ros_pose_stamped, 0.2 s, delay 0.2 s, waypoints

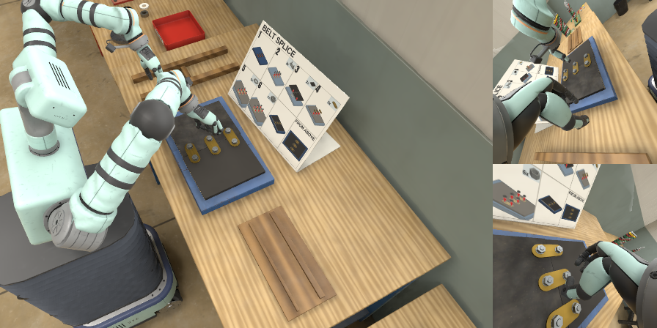R 513 -1 954, 1 -2 -100, 62 -78 2, 15, tips 14 20 90, 14 59 92, 6 37 62. L 427 248 1000, 0 -1 -100, -43 90 -1, 17, tips 13 -19 104, 13 -60 105, 5 -37 62. Base. Camera 287 -716 1887, 25 50 -83, 90 -44 0
right_pose: {position: {x: 0.5135, y: -0.0012, z: 0.9540}, orientation: {x: 0.944, y: 0.329, z: 0.002, w: 0.010}}
right_gripper: {position: 0.0147}
right_thumb: {thumb_x: 0.0135, thumb_y: 0.0204, thumb_z: 0.0903}
right_index: {index_x: 0.0140, index_y: 0.0589, index_z: 0.0917}
right_middle: {middle_x: 0.0057, middle_y: 0.0366, middle_z: 0.0619}
left_pose: {position: {x: 0.4267, y: 0.2475, z: 0.9998}, orientation: {x: -0.220, y: 0.975, z: -0.004, w: 0.000}}
left_gripper: {position: 0.0173}
left_thumb: {thumb_x: 0.0130, thumb_y: -0.0186, thumb_z: 0.1042}
left_index: {index_x: 0.0126, index_y: -0.0605, index_z: 0.1052}
left_middle: {middle_x: 0.0054, middle_y: -0.0365, middle_z: 0.0621}
base: {forward: 0.0000, left: 0.0000, turn_left: 0.000}

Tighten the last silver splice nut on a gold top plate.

right_pose: {position: {x: 0.5180, y: -0.0146, z: 0.9640}, orientation: {x: 0.929, y: 0.369, z: 0.001, w: 0.011}}
right_gripper: {position: 0.0240}
right_thumb: {thumb_x: 0.0125, thumb_y: 0.0119, thumb_z: 0.0913}
right_index: {index_x: 0.0135, index_y: 0.0669, index_z: 0.0917}
right_middle: {middle_x: 0.0057, middle_y: 0.0374, middle_z: 0.0611}
left_pose: {position: {x: 0.4265, y: 0.2469, z: 1.0002}, orientation: {x: -0.218, y: 0.976, z: -0.002, w: 0.001}}
left_gripper: {position: 0.0180}
left_thumb: {thumb_x: 0.0133, thumb_y: -0.0181, thumb_z: 0.1041}
left_index: {index_x: 0.0124, index_y: -0.0612, index_z: 0.1052}
left_middle: {middle_x: 0.0054, middle_y: -0.0365, middle_z: 0.0616}
base: {forward: -0.0001, left: 0.0008, turn_left: 0.000}
